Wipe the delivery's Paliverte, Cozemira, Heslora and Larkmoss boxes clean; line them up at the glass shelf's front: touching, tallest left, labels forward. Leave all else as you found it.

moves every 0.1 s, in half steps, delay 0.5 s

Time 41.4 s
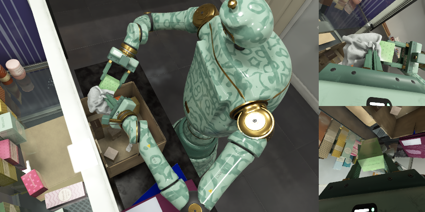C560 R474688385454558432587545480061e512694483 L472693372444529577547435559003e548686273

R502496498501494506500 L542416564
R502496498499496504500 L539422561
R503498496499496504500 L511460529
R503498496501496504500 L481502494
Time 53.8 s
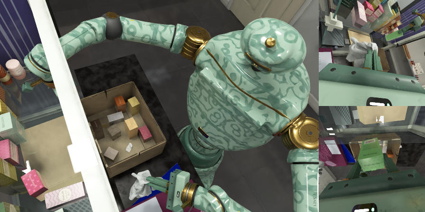C560 R442685358517599498449510585061e475648419 L512691293416541535506442582003e625676246

hold
hold
hold
hold
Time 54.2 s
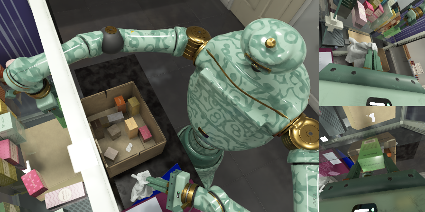C560 R433687355517598507460500591060e477646399 L512691293416541535506442582003e625676246

hold
R502498500
hold
hold
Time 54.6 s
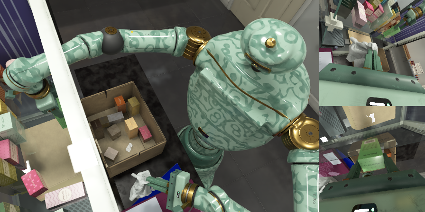C560 R433688355517598507459500591060e477646398 L512691293416541535506442582003e625676246

hold
hold
hold
hold
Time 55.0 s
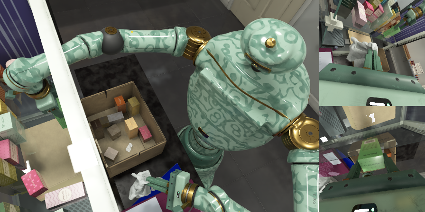C560 R433688355517598507459500591060e477646398 L512691293416541535506442582003e625676246

hold
hold
hold
hold
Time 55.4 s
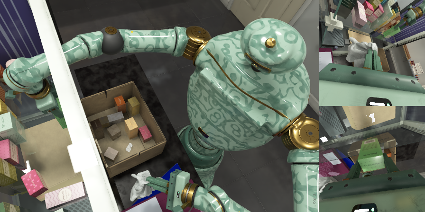C560 R433688355517598507459500591060e477646399 L512691293416541535506442582003e625676246

hold
hold
hold
R502502500500500502500
R504506501499500506500
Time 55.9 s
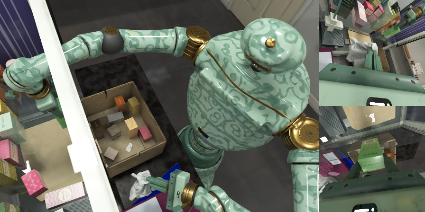C560 R433688355517598507459500591060e477646399 L512691293416541535506442582003e625676246

R504508501
R504510503
R502510500
R500510500
R500512500
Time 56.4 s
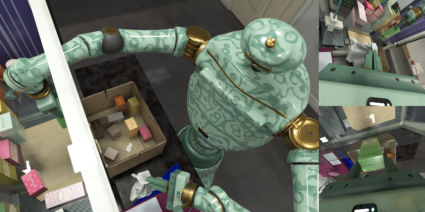C560 R433688355516599507459500591060e477646399 L512691293416541535506442582003e625676246

R500498500
hold
hold
hold
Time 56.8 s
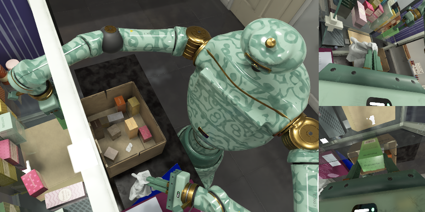C560 R434690355514599507459500591061e476648402 L512691293416541535506442582003e625676246

hold
hold
R502500500500500500516
hold
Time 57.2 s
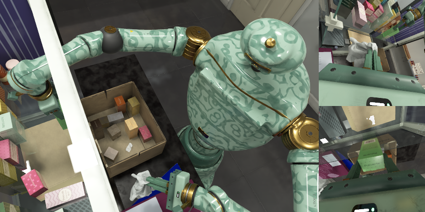C560 R433690355514599507459500591061e476648401 L512691293416541535506442581003e625676246

hold
R500498500
hold
hold
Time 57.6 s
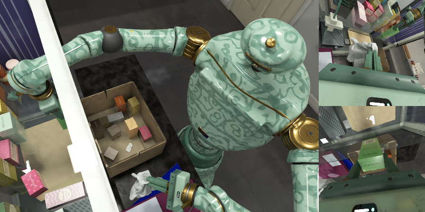C560 R433690355514599507459500591066e476648401 L512691293416541535506442582003e625676246

hold
hold
hold
hold
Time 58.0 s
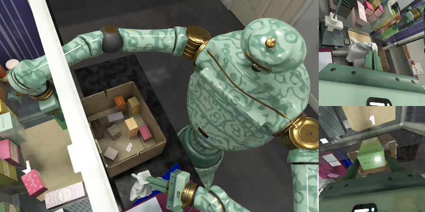C560 R434690355514599507459500591076e476648401 L512691293416541535506442582003e625676246

hold
hold
R502498500500500500474
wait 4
R500496502500500502500
R498494502
R498492500497500504500
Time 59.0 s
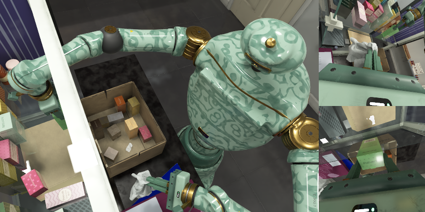C560 R434690355514599507459500591060e476648401 L512691293416541535506442582003e625676246

R498490498497498505500
R498492500
hold
hold
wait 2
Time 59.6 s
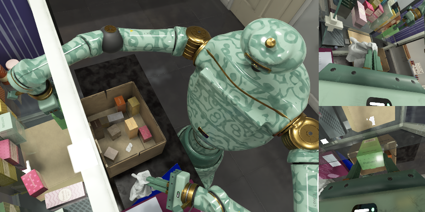C560 R433689355513599506459500591060e476647402 L512691293416541535506442582003e625676246

hold
R500498500498502500500
R500500498
R500506500
R502510500
R502510502
R502510500
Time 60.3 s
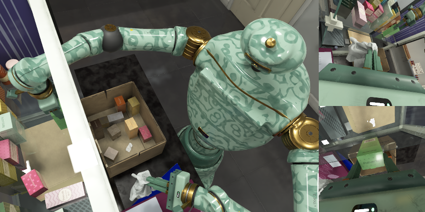C560 R433688355511599505459500591060e476647403 L512691293416541535506442582003e625676246

R502498500
R500498500
hold
hold
